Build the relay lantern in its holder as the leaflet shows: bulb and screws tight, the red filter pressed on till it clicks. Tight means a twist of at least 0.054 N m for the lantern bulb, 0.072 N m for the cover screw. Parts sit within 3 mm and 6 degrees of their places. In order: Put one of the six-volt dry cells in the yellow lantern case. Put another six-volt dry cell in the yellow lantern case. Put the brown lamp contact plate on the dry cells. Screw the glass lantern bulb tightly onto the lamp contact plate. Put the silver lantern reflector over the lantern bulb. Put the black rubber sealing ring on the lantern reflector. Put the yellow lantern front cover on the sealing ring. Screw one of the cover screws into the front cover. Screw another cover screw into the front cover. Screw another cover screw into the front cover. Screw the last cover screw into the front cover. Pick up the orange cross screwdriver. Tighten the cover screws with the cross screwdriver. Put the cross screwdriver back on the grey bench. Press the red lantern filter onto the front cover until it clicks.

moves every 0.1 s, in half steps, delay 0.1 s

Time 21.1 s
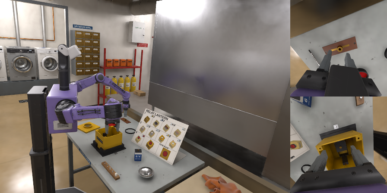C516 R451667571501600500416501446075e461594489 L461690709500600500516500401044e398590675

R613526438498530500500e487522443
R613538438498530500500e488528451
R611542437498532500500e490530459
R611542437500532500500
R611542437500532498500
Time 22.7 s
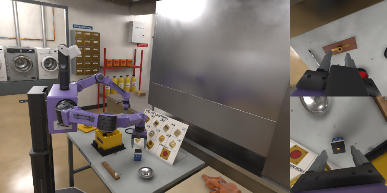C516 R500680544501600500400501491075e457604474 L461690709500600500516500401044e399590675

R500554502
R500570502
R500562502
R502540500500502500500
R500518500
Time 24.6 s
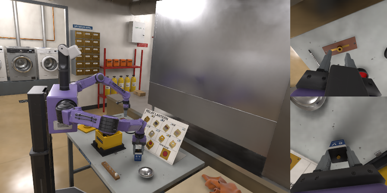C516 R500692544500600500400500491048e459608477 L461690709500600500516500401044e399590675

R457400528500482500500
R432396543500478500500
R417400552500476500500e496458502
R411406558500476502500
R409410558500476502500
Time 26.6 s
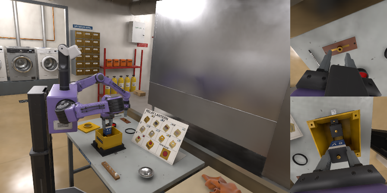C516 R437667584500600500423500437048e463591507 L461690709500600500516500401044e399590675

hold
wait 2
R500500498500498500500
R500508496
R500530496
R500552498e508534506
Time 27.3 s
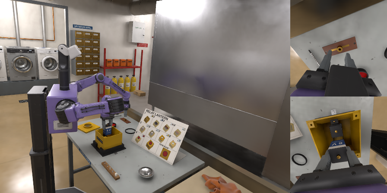C516 R437668584500600500423500436048e463592506 L461690709500600500516500401044e399590675

R498570500e510546508
R498578498e507552512
R500572498
R500558498
R498532500500500500500
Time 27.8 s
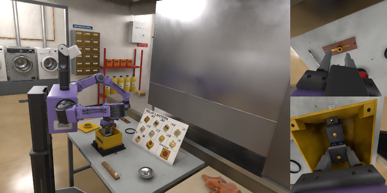C516 R437683584500600500423500436048e464601508 L461690709500600500516500401044e399590675

hold
hold
R500498500
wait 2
R500500500
R500502498
R500506498
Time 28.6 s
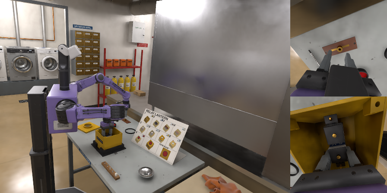C516 R437687584500600500423500436048e464603509 L461690709500600500516500401044e399590675

R500510498
R500512500
R500512500
R500512500
hold
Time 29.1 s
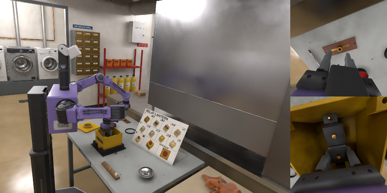C516 R437689584500600500423500436048e464604510 L461690709500600500516500401044e398590675

hold
R500498500
hold
hold
hold
hold
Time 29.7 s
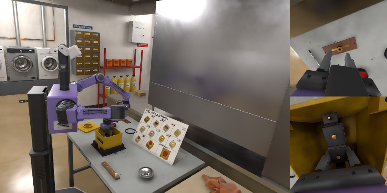C516 R437690584500600500423500436048e464605510 L461690709500600500516500401044e399590675

hold
R500500498500500500515
hold
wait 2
R500486500 L502510498
R500452500 L504532496
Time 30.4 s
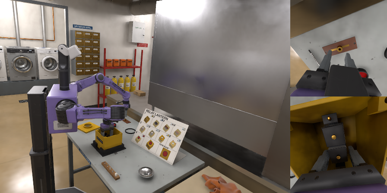C516 R437690583500600500423500436063e465605510 L461690709500600500516500401044e399590675

R502414496e495448482 L506554494
R505382486500498500500e492434462 L504564496
R512376465500496502500e487434437 L502558498
R524392429500494502500e481444403 L500534498
R535424396500492502500e474470375
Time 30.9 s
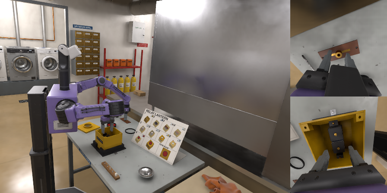C516 R438671581500600500424500435063e463594504 L462701708500600500516500401044e402597675

R544462372e467502350 L500500498
R547490362498494500500e456522342
R549508358498494500500e440538343 L500500500
R549514358498492500500e423548350
R549518358498492500500e409554361
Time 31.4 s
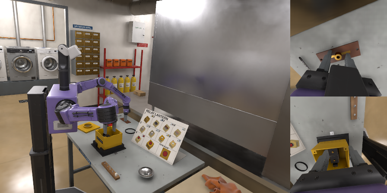C516 R448662555500600501427501431063e455594472 L462702708500600500516500401044e402599675

R547526356e396556377
R547536358496494500500e389556390
R547546362498494500500
R545558368498492500500
R542568372498492500500
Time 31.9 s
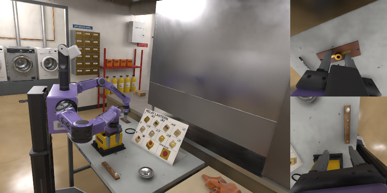C516 R459668524500600501431501428063e432606444 L462702708500600500516500401044e402599675

R540578374
R538578382498494500500
R533568400
R524550427498496500500
R514528459
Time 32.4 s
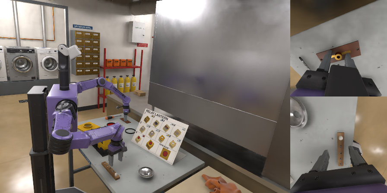C516 R468684498500600501435501424063e413614435 L462702708500600500516500401044e402599675

hold
hold
hold
L500500500500500500460
L500500500500500500460
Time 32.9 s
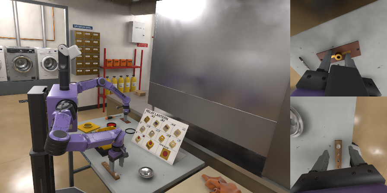C516 R469687493500600500435500424063e411615435 L462702708500600500516500401044e402599675

L500500500498500500463
hold
L500498500
L498474496500500500500
L499442490
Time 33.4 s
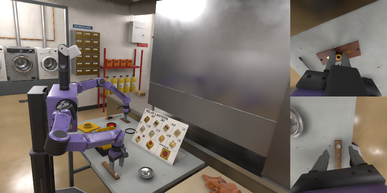C516 R469687493500600500435500424063e411615435 L462702708500600500516500401021e402599675

L494418462
R498500498 L490414427
L483424395
L482434379
L480444373
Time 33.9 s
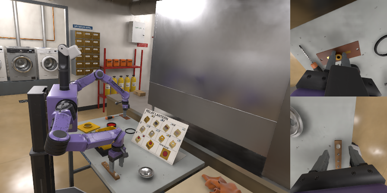C516 R469687492500600500435500424063e411615435 L460686695501600500516500401021e398582672

L478448371
L479448369e485428445
L479448369
L479448369
L479448369
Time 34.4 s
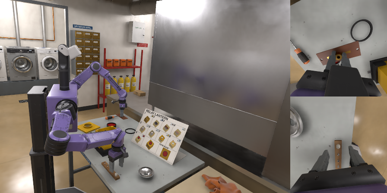C516 R469687492500600500435500424063e411615435 L455674666501600500516500401021e395563660

L481448369
L481448369
L479452367
L479456367
L479464365e483470435
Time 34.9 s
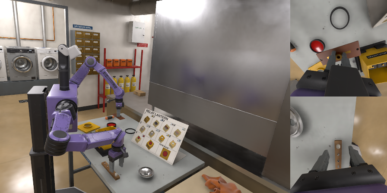C516 R469687492500600500435500424063e411615435 L451663637500600500516500401021e390551644

L479472363e487478435
L479482361e493484434
L479490359
L477496359
L477502359498498500500e507502432
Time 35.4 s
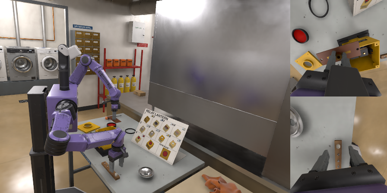C516 R469687492500600500435500424063e411615435 L446658607500600501516501401021e388546628

L479510361e518512451
L481520367e534522468
L485538401e545530482
L491554441e547530484
L495546476
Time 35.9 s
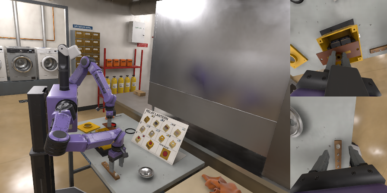C516 R469687492500600500435500424063e411615435 L442663580500600501517501401021e392549616

L498526492
hold
hold
hold
hold
